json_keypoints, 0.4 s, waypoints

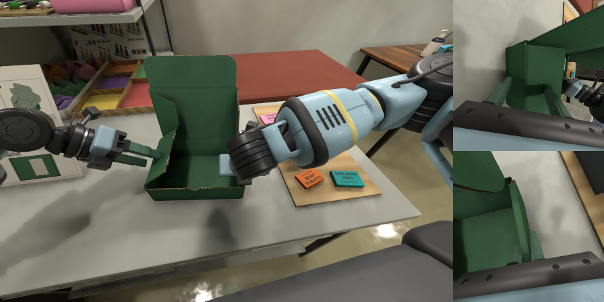R 480 -115 24, 46 -9 -88, -19 -98 0, 9. L 520 119 95, 10 -71 -70, -34 -69 64, 67. Base. Head -13 48. Camera 217 -17 422, 65 -15 -75, -22 -98 0
{"right": {"points": [424.9, -104.9, 130.1, 482.8, -100.9, 24.1, 477.2, -129.7, 24.0]}, "left": {"points": [507.8, 204.0, 178.8, 505.1, 89.2, 122.8, 534.7, 149.1, 66.7]}, "base": [0.0, 0.0, 0.000], "head": [-0.221, 0.842]}

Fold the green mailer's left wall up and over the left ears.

{"right": {"points": [424.4, -104.2, 129.7, 483.2, -101.7, 24.3, 478.2, -127.8, 24.2]}, "left": {"points": [490.0, 167.3, 176.9, 495.4, 63.3, 102.8, 524.1, 133.4, 58.5]}, "base": [0.0, 0.2, 0.000]}
